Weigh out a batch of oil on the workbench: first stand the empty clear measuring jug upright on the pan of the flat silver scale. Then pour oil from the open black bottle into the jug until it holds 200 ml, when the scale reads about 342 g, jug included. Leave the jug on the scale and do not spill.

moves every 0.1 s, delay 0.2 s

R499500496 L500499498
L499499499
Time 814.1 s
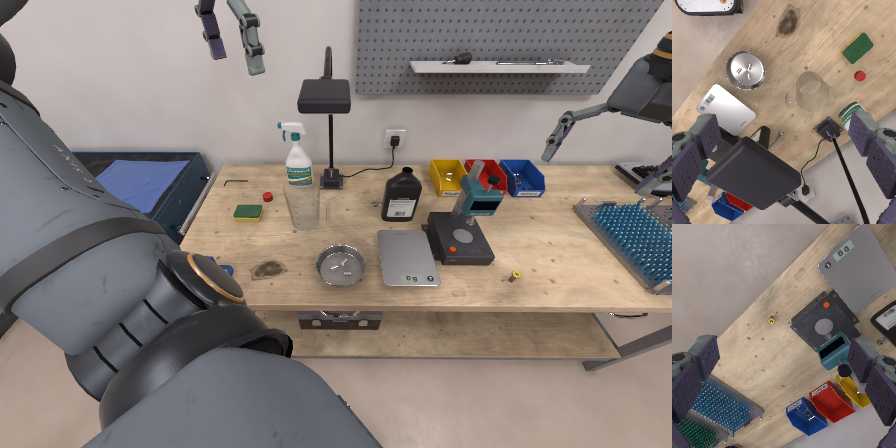C547 R596556329500600500430500571106e567520255 L460530366500600500429500571106e418508306

L497500502501497498500
L494502508501493496500
L489506517502487493500
R499499497 L484511526502481490500
L480517535502474487500
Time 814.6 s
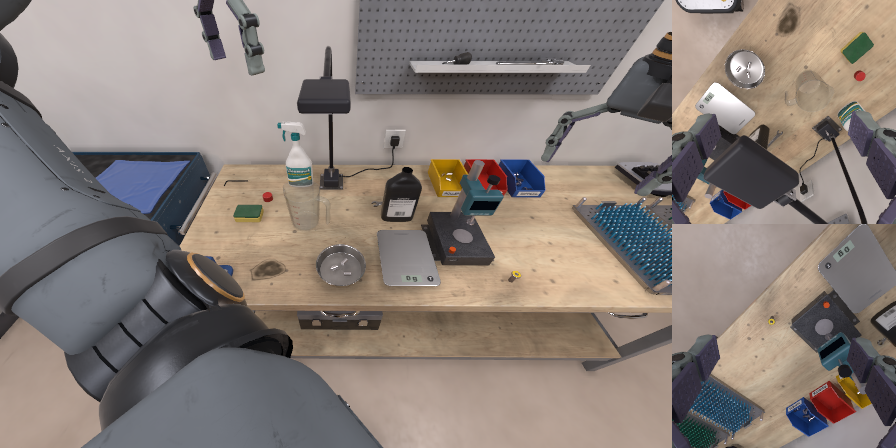C547 R596556329500600499429500571106e566520256 L459530368502600501427501568106e417510307

L477525542501468485500
L476535548498463483500
L477546552495458481500
L481559554491455481500
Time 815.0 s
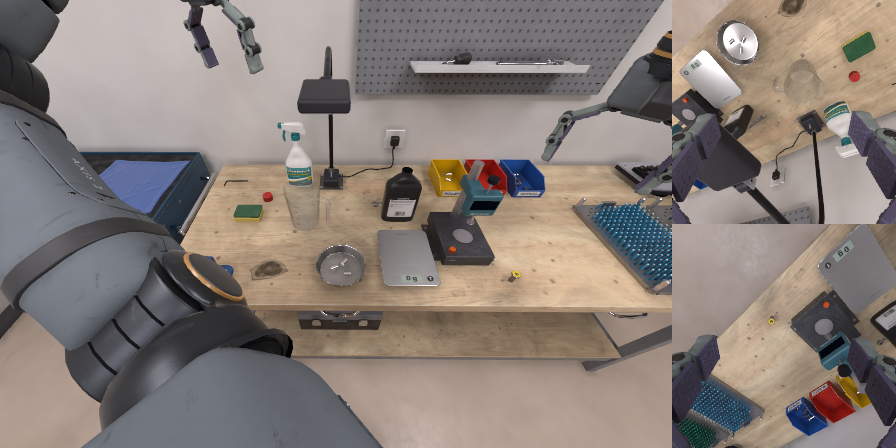C547 R596555329500600499429500571106e567521256 L453536379515599504412512547106e414522314

L489571554487453481500
L499583551482452482500e522571534
L512593545477453484500e532571534
L526599538473455487500
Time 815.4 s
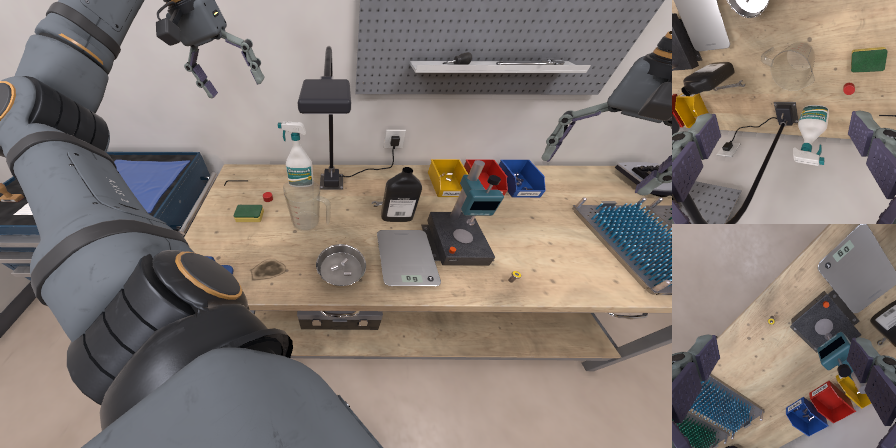C547 R599558331500600499430500571106e570524258 L451556398534594506406534501106e419544326

L541602529470458490500
L554600519469462494500
L564595509469467497500
L570587500471472500500
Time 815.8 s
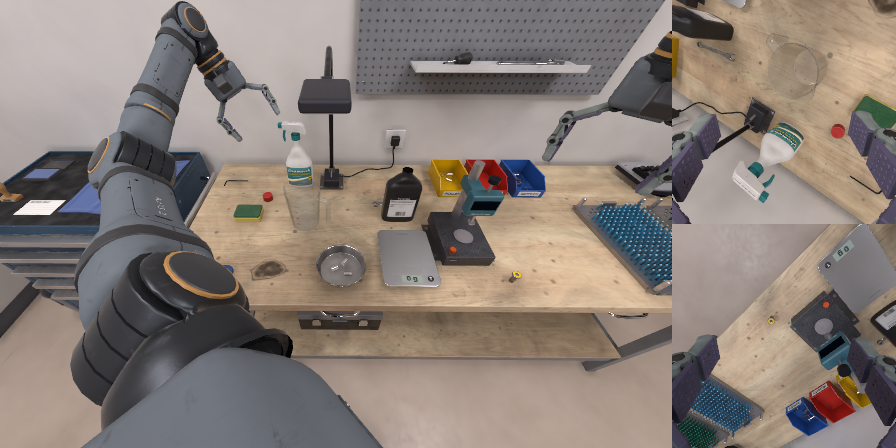C547 R599558331500600499430500571106e570523258 L458585410547588499424540449106e432564335

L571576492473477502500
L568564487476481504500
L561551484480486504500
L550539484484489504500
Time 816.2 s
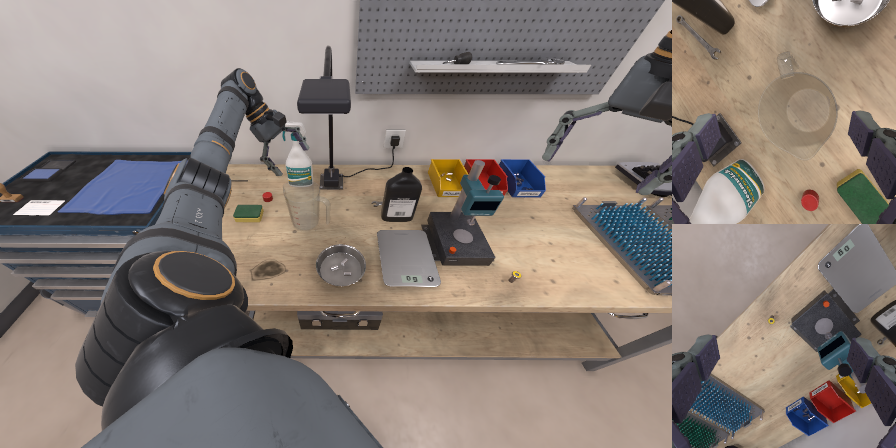C547 R597555329500600499429500571106e567521255 L477612409550585484446516418106e446574337

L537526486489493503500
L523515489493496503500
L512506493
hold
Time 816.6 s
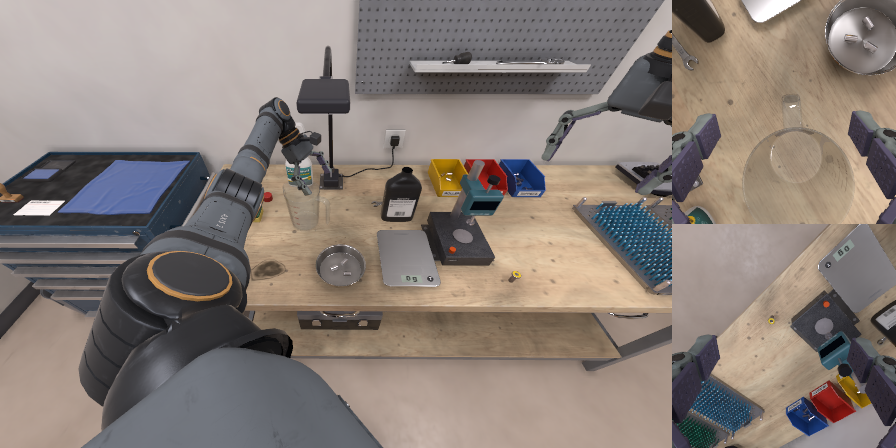C547 R596555329500600499429500571106e567521255 L490622406549584476453502412106e455578338

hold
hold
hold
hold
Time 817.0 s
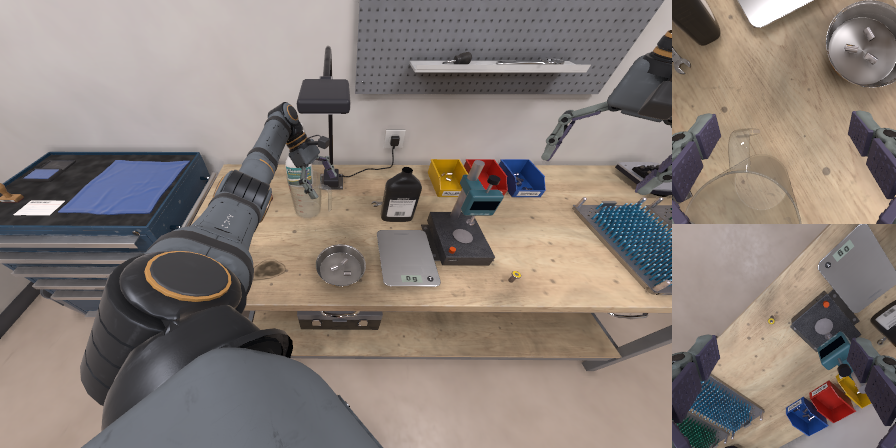C547 R596555329500600499429500571106e567521255 L492623405548584475454500411106e456578338

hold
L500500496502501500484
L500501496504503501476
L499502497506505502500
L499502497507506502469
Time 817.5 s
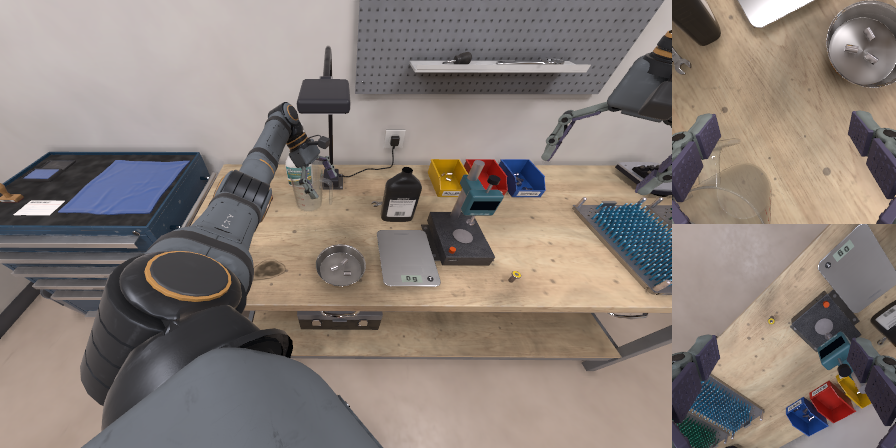C547 R596555329500600499429500571106e567521255 L492624405548584475453501412105e456578337

L499503498508507503500
L499503498509508503481
L499504499511509504500
L499504499512510504490
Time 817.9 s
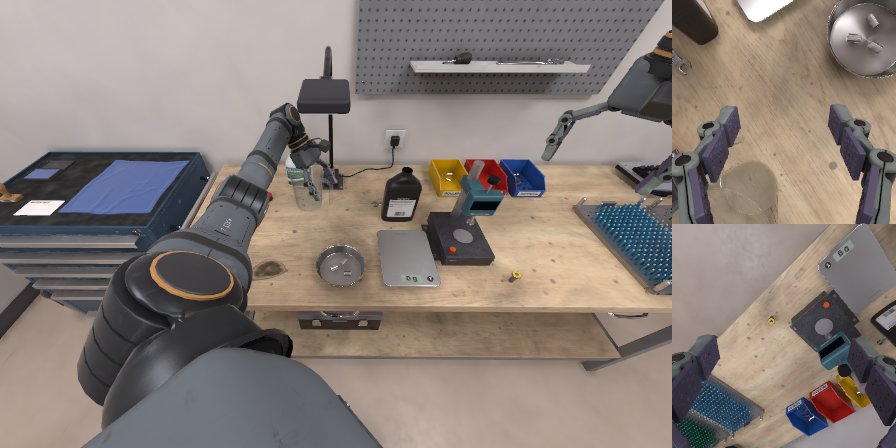C547 R596555329500600499429500571106e567521255 L492625405544588479447506415069e454581336

L499505499512511504500
L499505499513511504490
L500505499513512504500
L500506499514513505489
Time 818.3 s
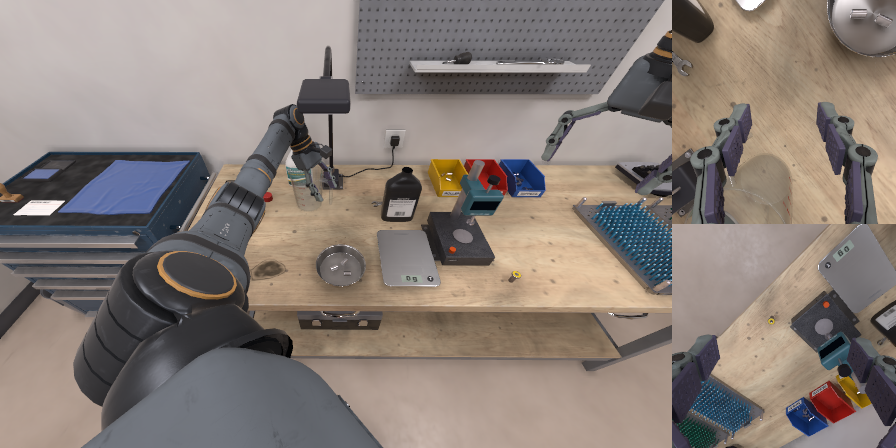C547 R596555329500600499429500571106e567521255 L492627406538591485439513422057e452584334

L500506499515513505500
L500506499516514505489
L500505500516514505500
L500505500516515505490
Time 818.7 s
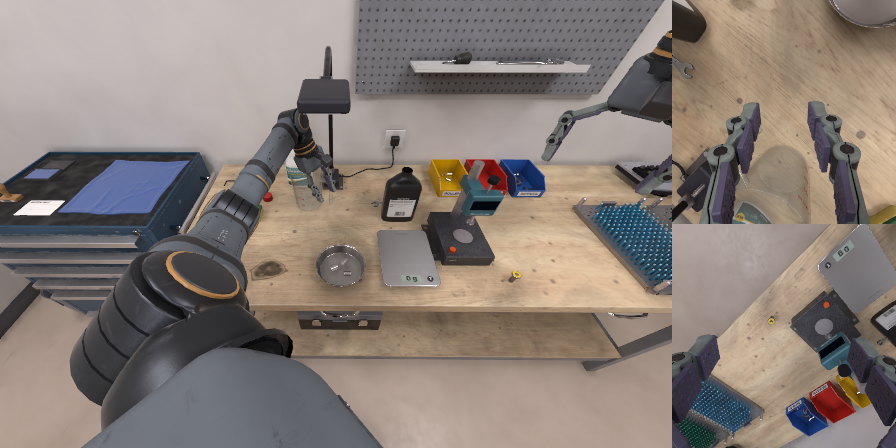C547 R596555329500600499429500571106e567521256 L492629406532595494428520433041e448587332

L500505500516515506500
L500505501517515506500
L501505501517515506500
L501505502517515506500
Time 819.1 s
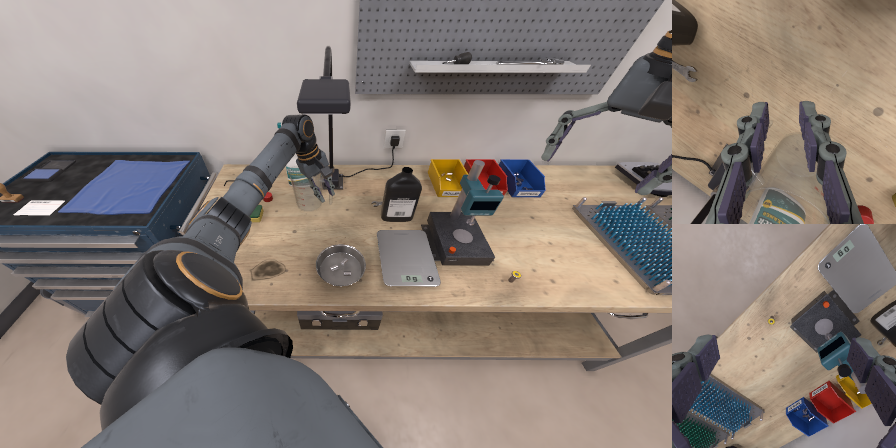C547 R596555329500600499429500571106e567521256 L492631407526596506418525449027e443589329

L501505502518515506500
L500505502518515506500
L500504501518516506500
L500504501517516505500
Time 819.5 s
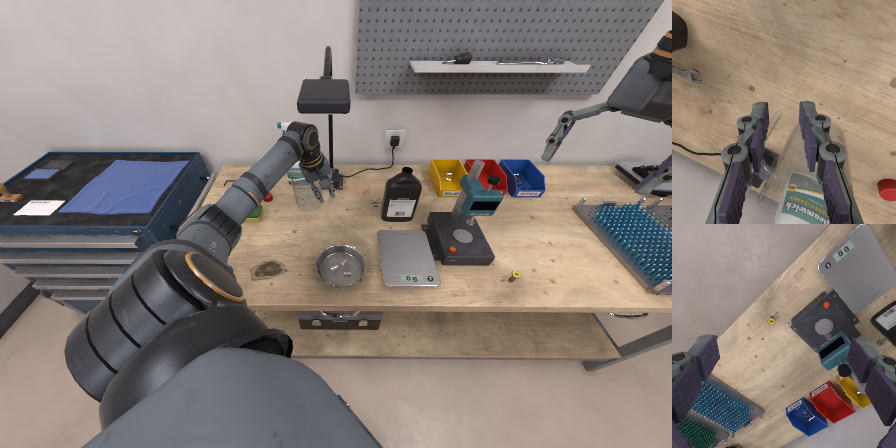C547 R596555329500600499429500571106e567521256 L492633408522596519409527468027e438590326

L500503501517516505500
L500504502516515505500
L500504503516515506500
L500503504516514506500
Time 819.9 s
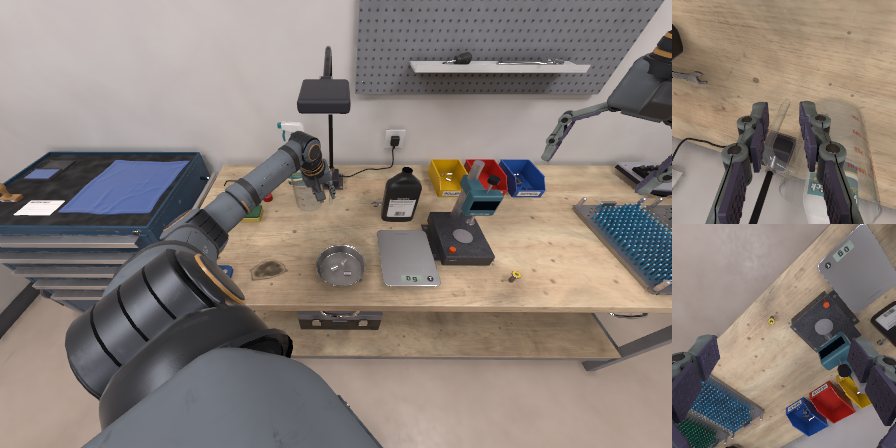C547 R596555329500600499429500571106e567521256 L492635409520592533404525488027e432589324

L500503505516514506500
L500502505516513505500
L499501505515513505500
L499500505514513504500
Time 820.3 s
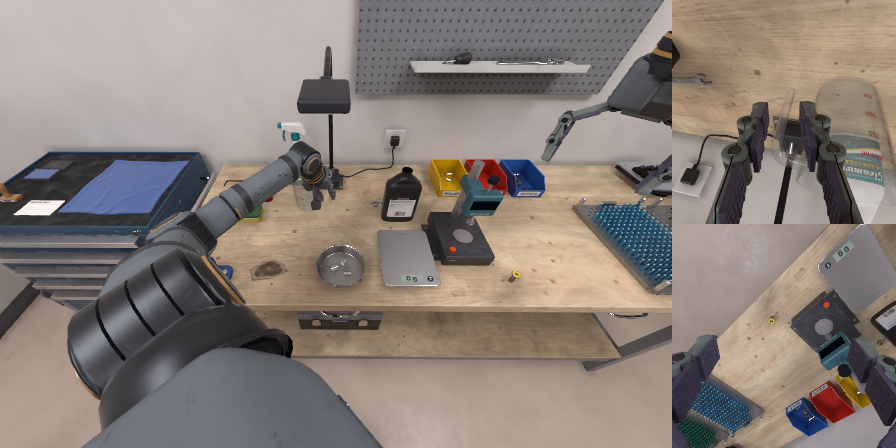C547 R596556329500600499429500571106e567521256 L492636411521587545402520507027e429589321

L499501505513512504500
L500501504513511504500
L500501504512510504500
L500501503511510504500
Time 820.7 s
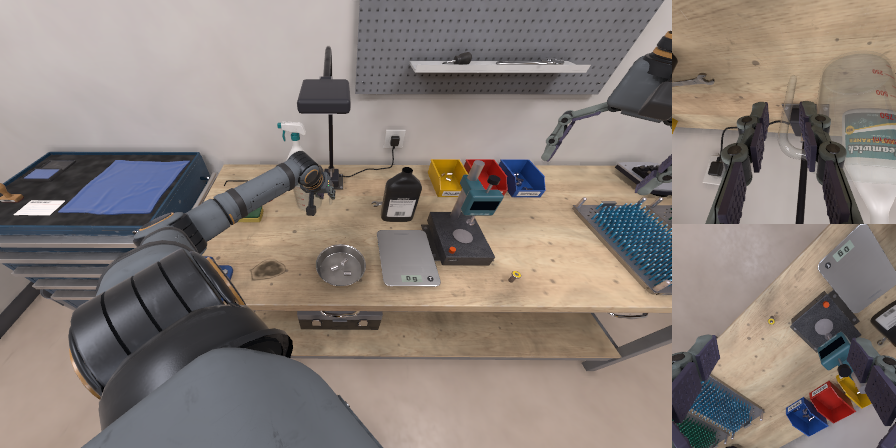C547 R596555329500600499429500571106e567521256 L492637413523581555403513522027e425588320

L500501503510509504500
L499501503509508503500
L499500503508507503500
L498500502507506502500
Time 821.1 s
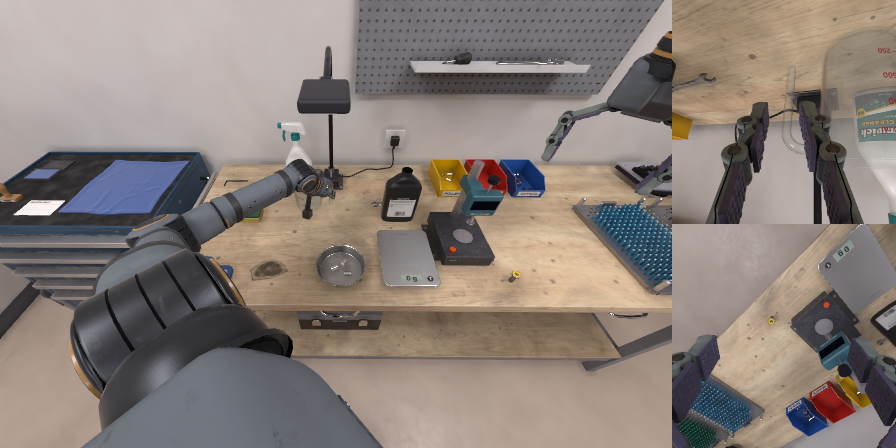C547 R596556329500600499429500571106e567521256 L492638415526575561406505533027e424587319

hold
hold
hold
hold
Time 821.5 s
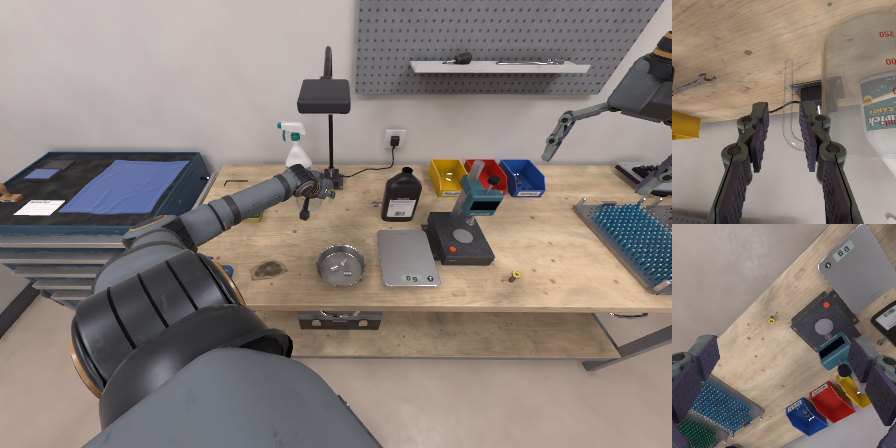C547 R596555329500600499429500571106e567521256 L492639416528571564408501539027e423587318

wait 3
L499497497
L499496497
hold
hold
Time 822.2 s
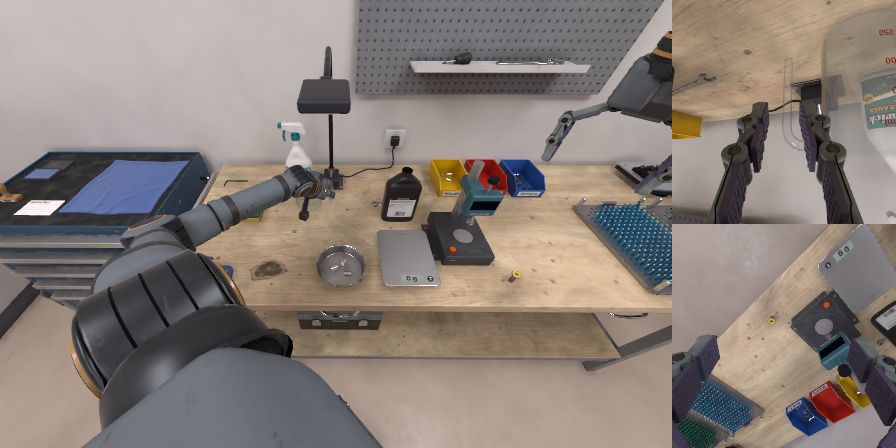C547 R596556329500600499429500571106e567521256 L492638416528571564408501539027e422586318

hold
L500500499
L501502500
L501504503
L501505506
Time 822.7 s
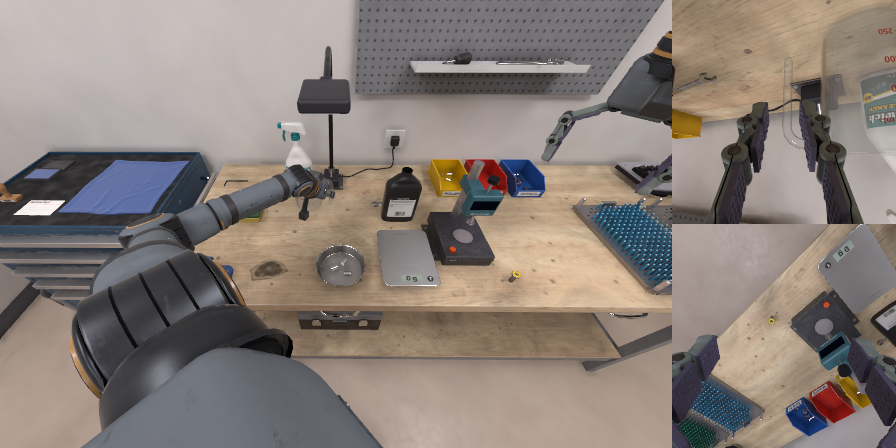C547 R596555329500600499429500571106e567521256 L492638416528571564408501539027e423587318

L502507507501500500500
L503508509
L504509509
L505509511
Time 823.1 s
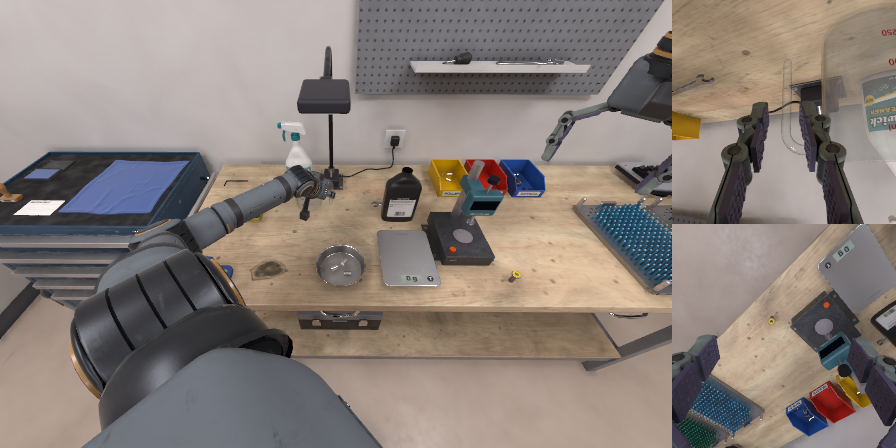C547 R596555329500600499429500571106e567521256 L492640418528571564408501539027e426591318

L505509510
L505509509
L505509508
L504508507
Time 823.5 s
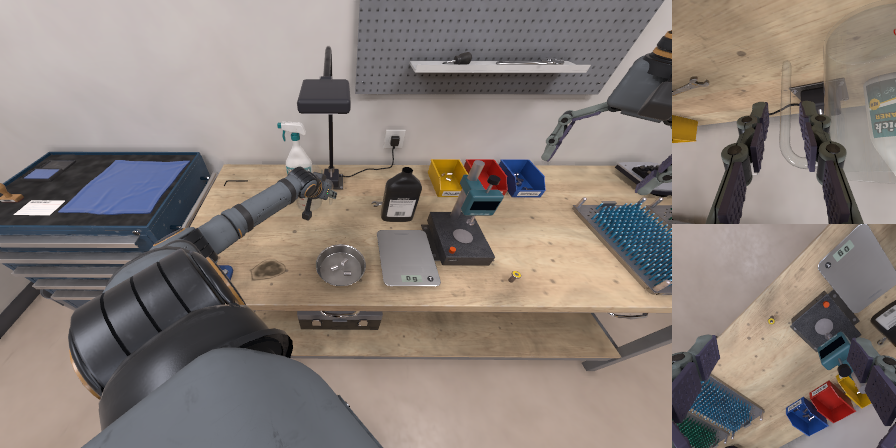C547 R596556329500600499429500571106e567521256 L494644422528571565408501539027e432597318

L504506507501500501500
L503504505
hold
hold
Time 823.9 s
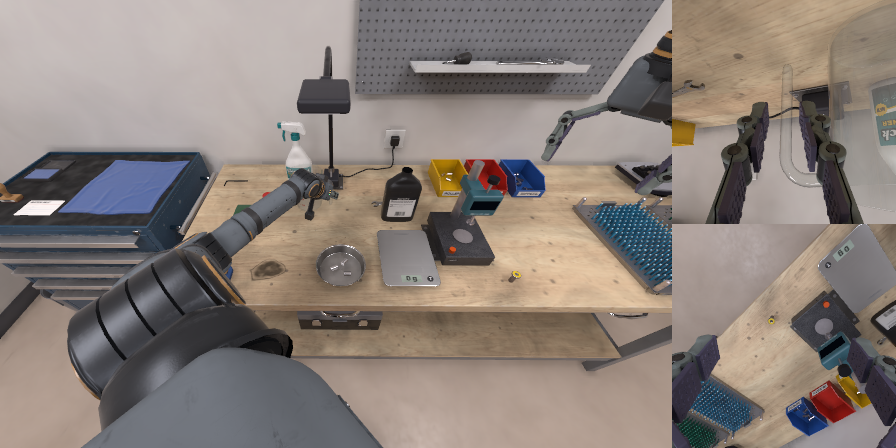C547 R596555329500600499429500571106e567521256 L495647425528571565408500540027e437600318

L500499499
L500499499500500500488
hold
L500498499
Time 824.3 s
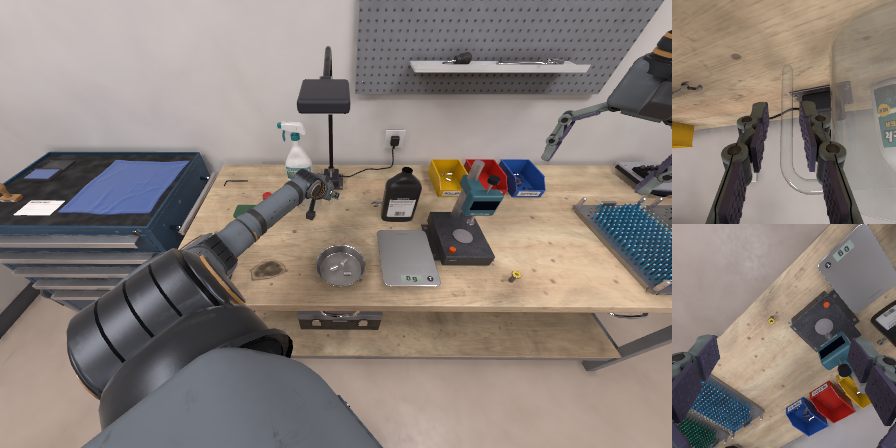C547 R596555329500600499429500571106e567521256 L496647426528571565408500540027e438600318

hold
hold
hold
L499498498500500500484
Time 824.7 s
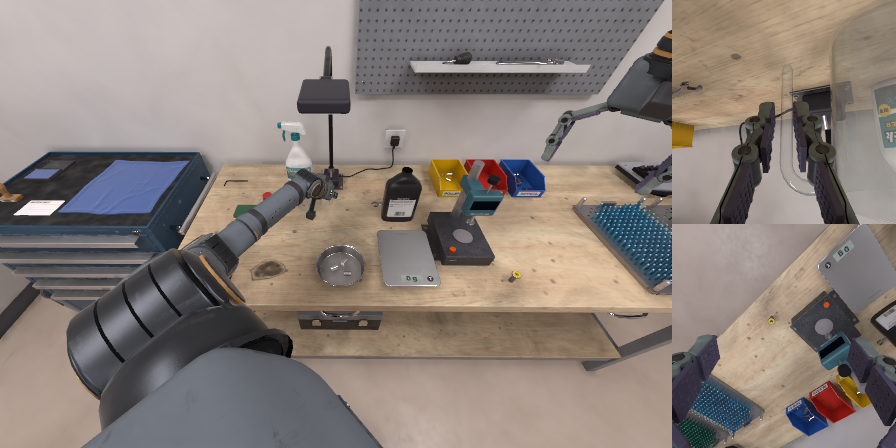C547 R596556329500600499429500571106e567521256 L496647426528571565408500540015e438600318

hold
L498498498
hold
L499498498500500499500
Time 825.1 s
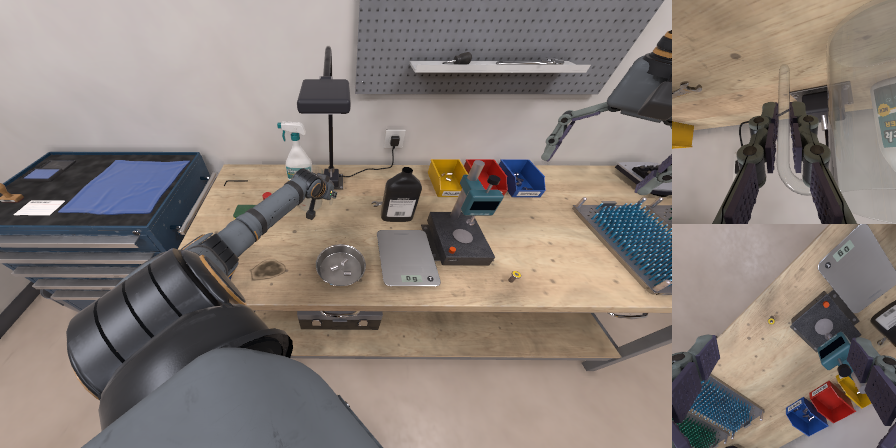C547 R596555329500600499429500571106e567521256 L496647426528571565408499540009e438600318

L499499499
hold
hold
hold
R499500496
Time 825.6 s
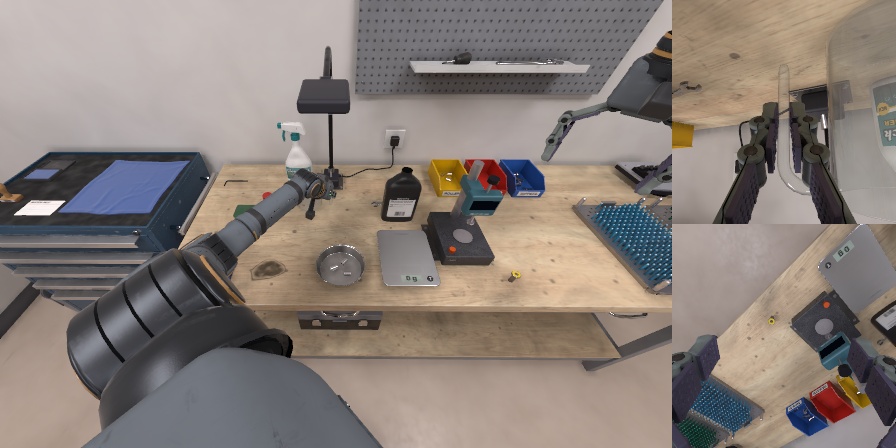C547 R596556329500600499429500571106e567521256 L495647426528571565408499540009e438600319

hold
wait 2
L499497498
L499495498
L499492498
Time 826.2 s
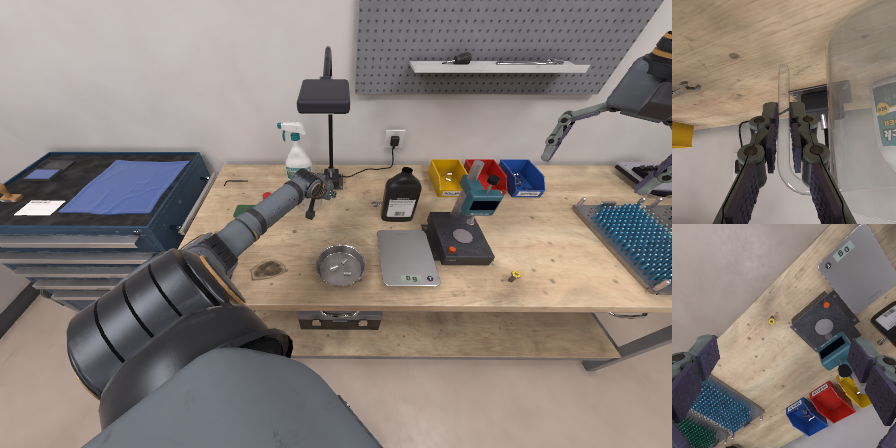C547 R596556329500600499429500571106e567521256 L495647426528571565408499540009e438600319

L500489498
L501487497
L501485496
L500485495
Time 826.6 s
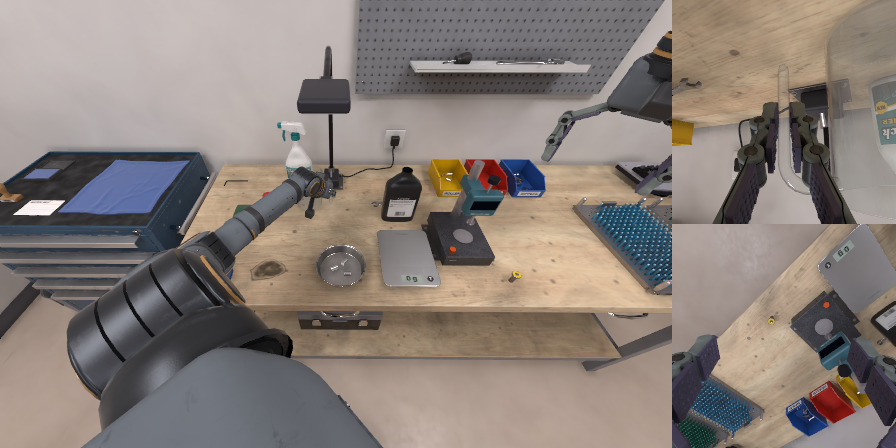C547 R596556329500600499429500571106e567520255 L495644426528571565408501540009e437599319

L500484495
L501485495
L501485495
L501485495
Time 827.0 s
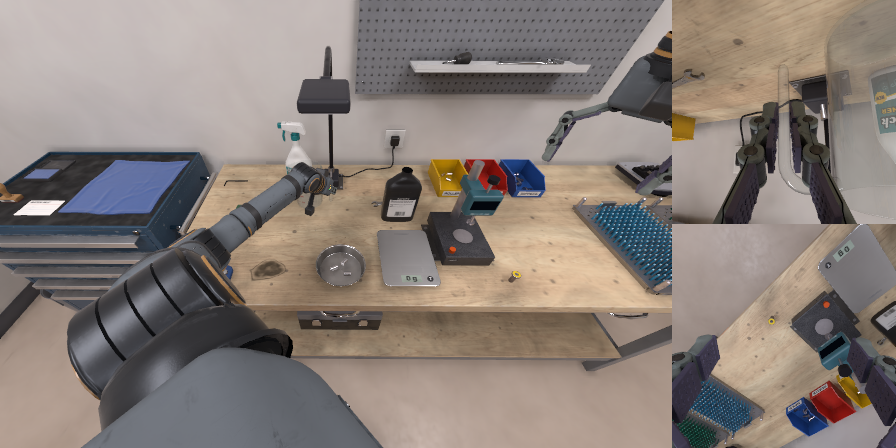C547 R596555329500600499430500571106e567520255 L495641425528571565408500540009e434597319

L501485494
L502487494
L503488493501501501500
L505490491501503501500
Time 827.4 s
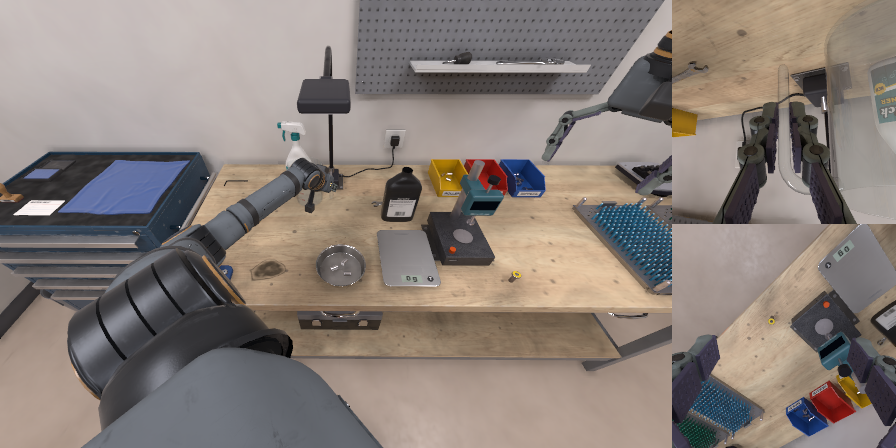C547 R596555329500600499429500571106e567520255 L496637423528571565408500540009e433595319

L507491488500505501500
L510492483500506500500
L513492479500507500500
L516491473500507500500
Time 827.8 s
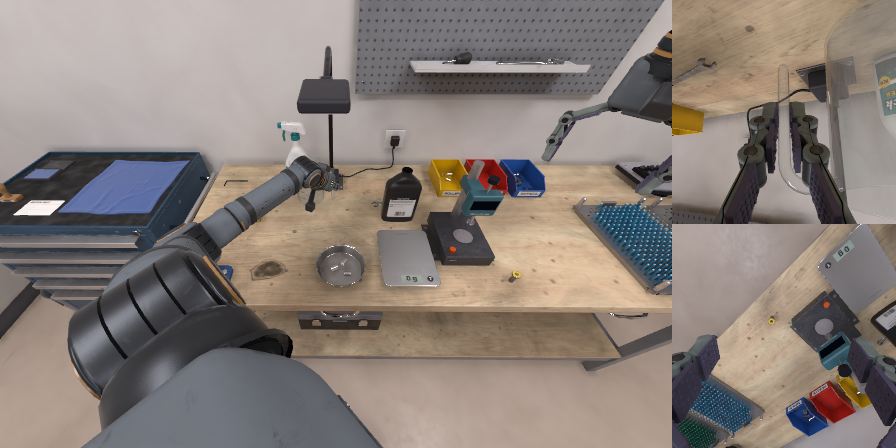C547 R596556329500600499429500571106e567520255 L498635420531571564410500544009e431593320

L519492469500507500500
L523493465500508500500
L526494462500508500500
L529495459500508500500
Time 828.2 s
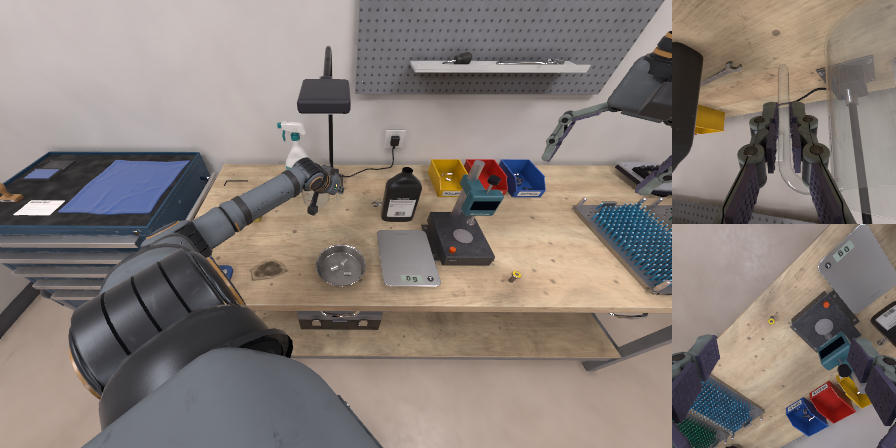C547 R596555328500600499429500571106e567520255 L504633412536571561414500550009e427591318

L533494458500508500500
L535495457500508500500
L536494456500508500500
L537495457501509500500
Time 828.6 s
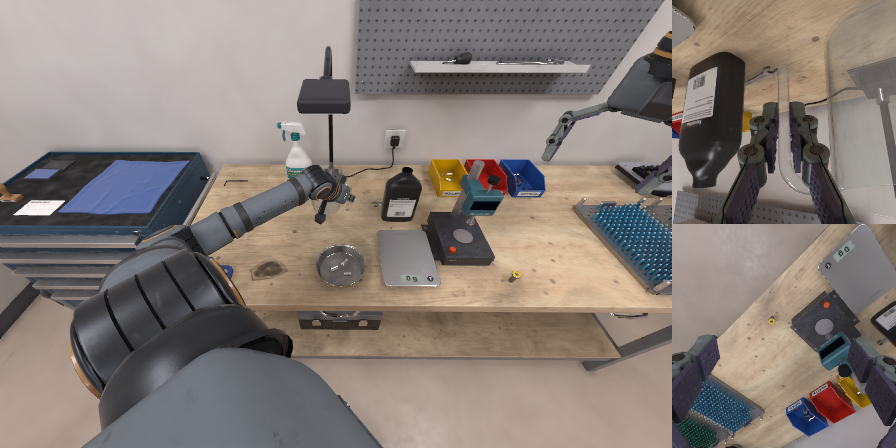C547 R596556329500600499429500571106e567520255 L514632400541571558418500557009e427594316

L536494458501509500500
L534496460500509500500
L532497461500508500500
L531499463500508501500
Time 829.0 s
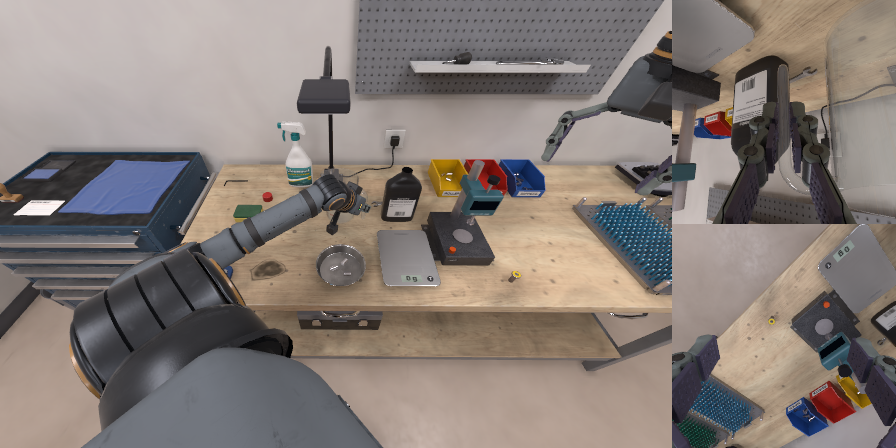C547 R596556329500600499429500571106e567520256 L525631388546570554423500564009e432602312

L531499465500507500500
L533499467500507500500
L535499468500507500500
L538499468500507500500
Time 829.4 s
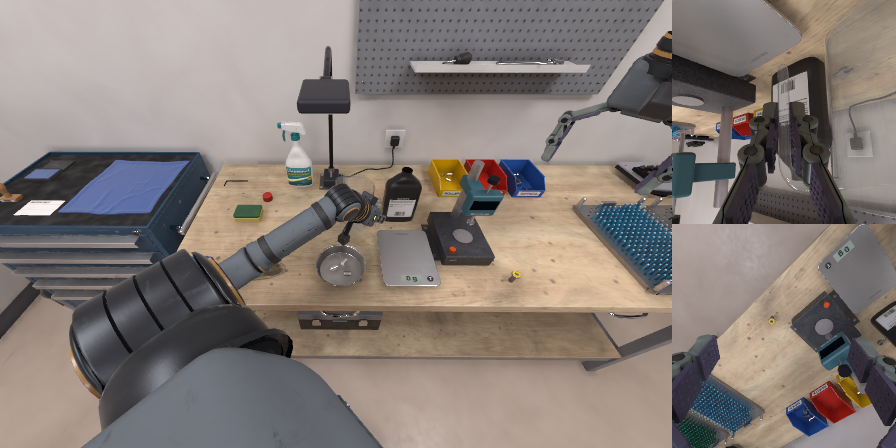C547 R596556329500600499429500571106e567520256 L535631378550571551428500570009e440611305

L539499469500507500500
L539498469500506500500
L538498470501506500500
L536498471501506500500
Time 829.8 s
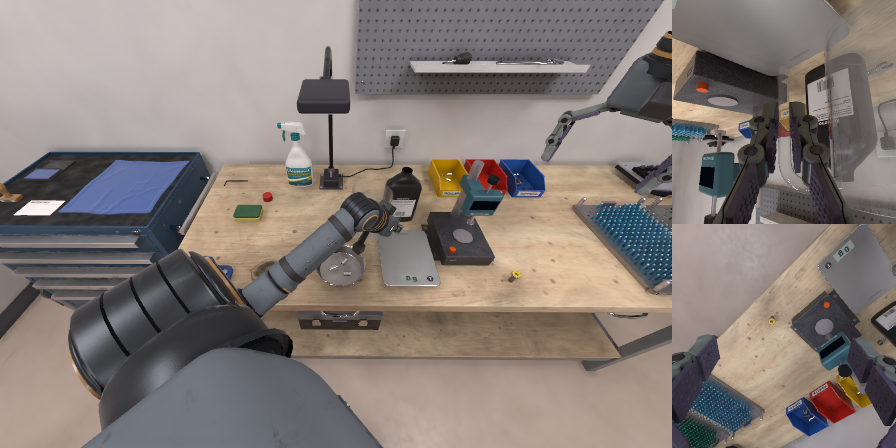C547 R596556329500600499429500571106e566521256 L547632369553571547433500575009e455620296

L534499471501507500500
L531500473500507500500
L529500475500506500500
L525500478500506500500
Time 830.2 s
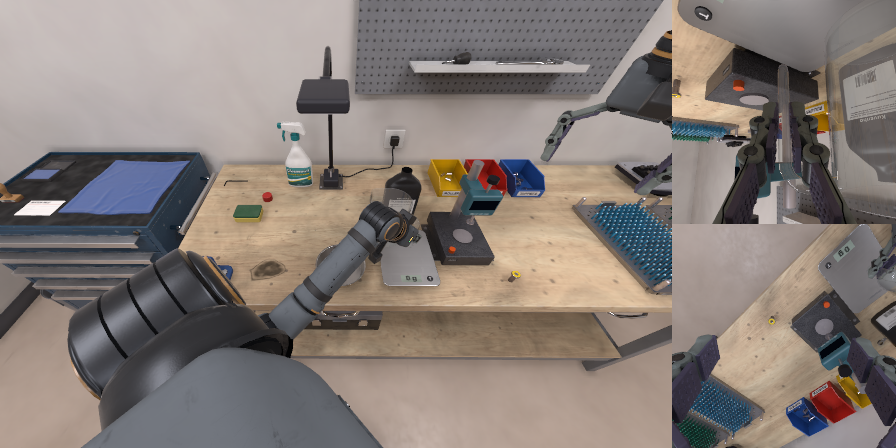C547 R596556329500600499429500571106e566521256 L556632362556571544438500579009e469624286

L522500481500506500500
L517501485500506500500
L514501488500505500500
L509502491
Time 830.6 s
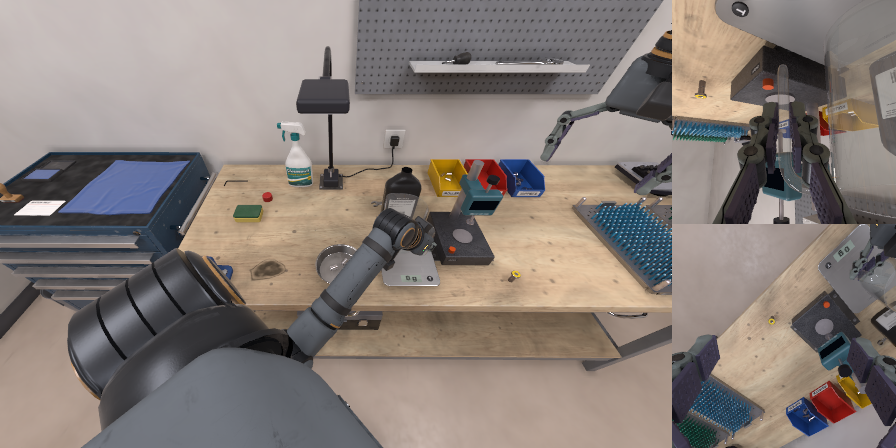C547 R596556329500600499429500571106e566521256 L563632356558571540443500582009e477624280

L507502493501502500500
L505503494
L504504495501501500500
L503504496
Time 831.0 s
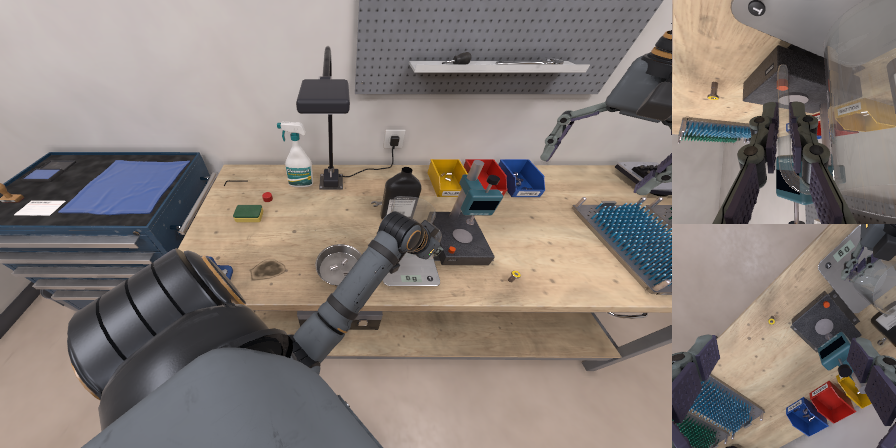C547 R596556329500600499429500571106e566521256 L566633354560571538446500584009e479624278

L503505496
L502505496
L501506496
L500505497
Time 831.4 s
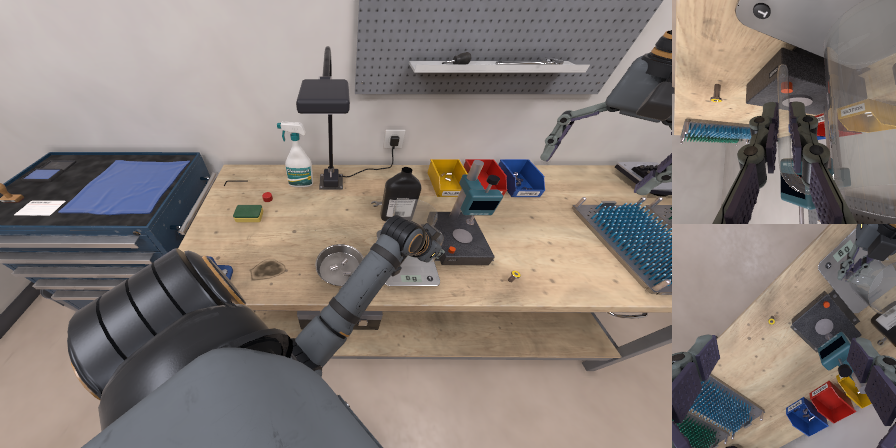C547 R596556329500600499429500571106e566521256 L567635353560571538446500584009e480624276

L500504498
L500503498
L499503498
L499502498
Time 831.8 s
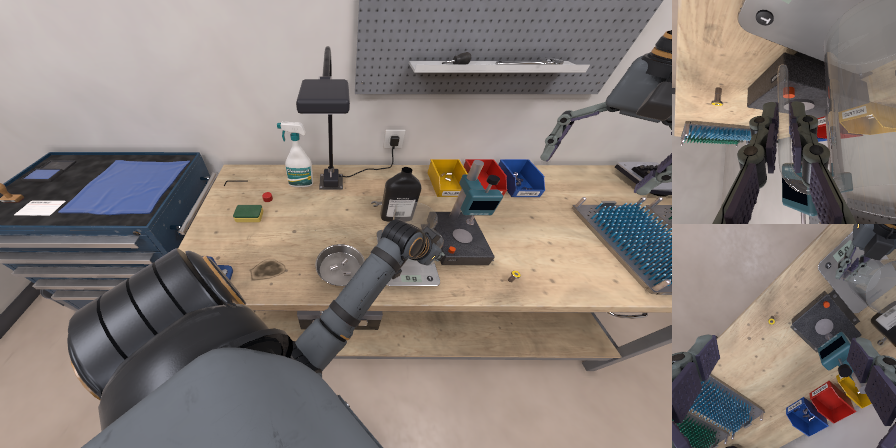C547 R596556329500600499429500571106e566521256 L567637353560570538446500584009e480625275

hold
hold
hold
hold
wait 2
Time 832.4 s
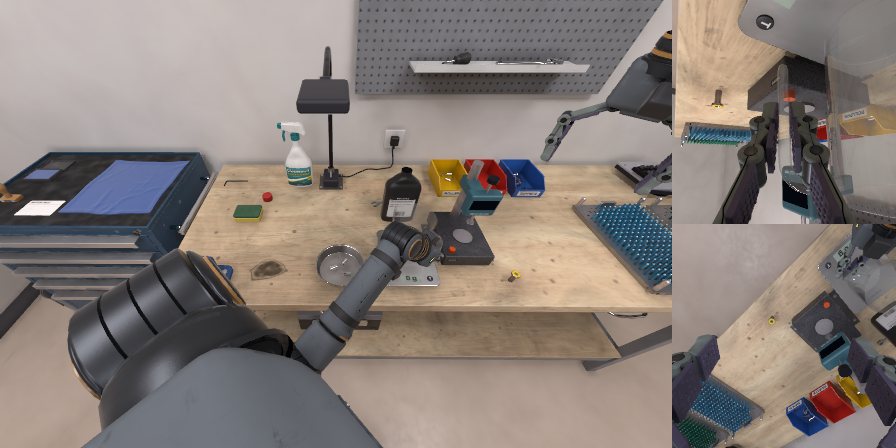C547 R596556329500600499429500571106e566521256 L567638353560571538446500584009e480625275

L500499499
hold
hold
L500498499
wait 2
L500500499
L500503498
L500504498
L500505498
L500504499
